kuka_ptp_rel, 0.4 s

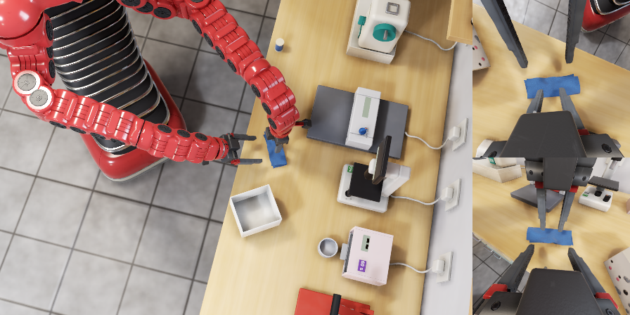R joints 27 28 -35 -3 39 -11 -57, 645 279 45, 25 77 -59, 95 -30 0, 70. L joints 56 31 -26 2 3 -33 -113, 665 347 48, 0 0 -100, -95 31 0, 32. Torso joints 565. Camera 1081 -94 1657, -26 18 -95, 52 86 2

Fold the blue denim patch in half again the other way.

L: PTP_REL {A1 -0.65, A2 -0.41, A3 0.37, A4 -0.91, A5 -0.85, A6 1.45, A7 0.20}
